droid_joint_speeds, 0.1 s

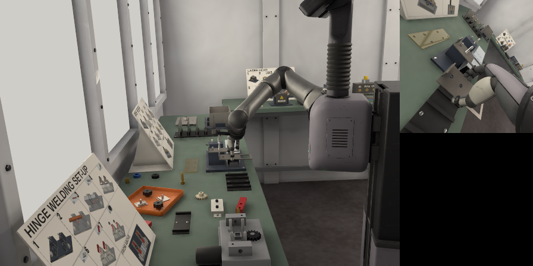R joints 126 54 42 127 -110 -94 144, 424 -246 938, 6 -2 -100, 26 -97 3, 50, tips 12 8 104, 20 70 105, 6 71 105, -9 36 47. Torso joints 773. Base. Camera 131 1129 1403, 28 -93 -25, -96 -28 -5

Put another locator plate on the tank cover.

[0.48, 0.46, -0.20, -0.09, -0.40, -0.01, -0.50, 0.57, 0.000, 0.000, 0.000, 0.000, 0.000, 0.000, 0.000, 0.000, 0.000, 0.000, 0.000, 0.000, 0.000, 0.000, 0.000, 0.00]
